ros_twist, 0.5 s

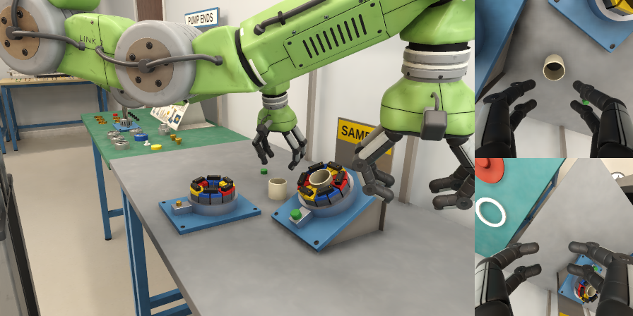R 391 -464 1082, 11 8 -99, -64 77 -1, 40, tips 18 -28 131, 18 28 131, -18 27 130, -18 -27 130. L 529 -6 981, 23 13 -97, -48 88 0, 58, tips 19 37 147, 18 -37 147, -18 -37 146, -18 37 146. Base. Camera 13 -710 1263, 46 83 -31, 87 -49 -1

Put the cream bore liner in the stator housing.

right_twist: {linear: {x: 0.000, y: 0.000, z: 0.000}, angular: {x: 0.00, y: 0.00, z: 0.00}}
right_gripper: {position: 0.040}
right_thumb: {thumb_x: 0.000, thumb_y: 0.000, thumb_z: 0.000}
right_index: {index_x: 0.000, index_y: 0.000, index_z: 0.000}
right_middle: {middle_x: 0.000, middle_y: 0.000, middle_z: 0.000}
right_ring: {ring_x: 0.000, ring_y: 0.000, ring_z: 0.000}
left_twist: {linear: {x: 0.002, y: 0.002, z: -0.032}, angular: {x: 0.00, y: 0.00, z: 0.00}}
left_gripper: {position: 0.058}
left_thumb: {thumb_x: 0.000, thumb_y: 0.000, thumb_z: 0.000}
left_index: {index_x: 0.000, index_y: 0.000, index_z: 0.000}
left_middle: {middle_x: 0.000, middle_y: 0.000, middle_z: 0.000}
left_ring: {ring_x: 0.000, ring_y: 0.000, ring_z: 0.000}
cmd_vel: {linear: {x: 0.000, y: 0.000}, angular: {z: 0.000}}
